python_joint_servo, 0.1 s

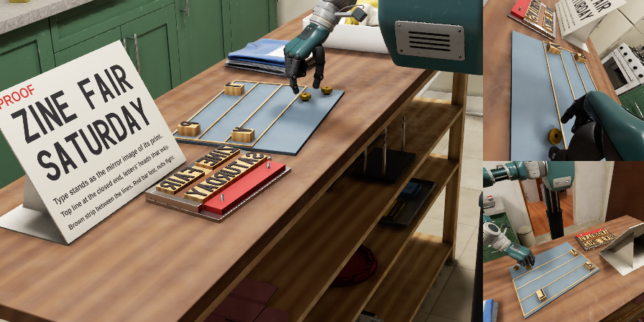R joints 87 80 -118 91 132 -41 -77, 451 -368 45, 0 0 -100, 50 87 0, 25, tips 15 19 124, 15 75 125, 6 43 75, -10 40 66, -21 39 59. Torso joints 779. Base. Camera -291 1236 664, 45 -79 -41, -88 -48 -5
arm.servo_j([1.517, 1.395, -2.053, 1.586, 2.299, -0.723, -1.345])
arm.gripper.move(0.025)
arm.move_thumb(0.015, 0.019, 0.124)
arm.move_index(0.015, 0.075, 0.125)
arm.move_middle(0.006, 0.043, 0.075)
arm.move_ring(-0.010, 0.040, 0.066)
arm.move_little(-0.021, 0.039, 0.059)
torso.move(0.779)
base.move(0.000, 0.000, 0.000)

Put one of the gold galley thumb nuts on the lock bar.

arm.servo_j([1.507, 1.386, -2.051, 1.575, 2.312, -0.721, -1.361])
arm.move_index(0.015, 0.075, 0.126)
arm.move_middle(0.006, 0.044, 0.075)
arm.move_ring(-0.010, 0.040, 0.067)
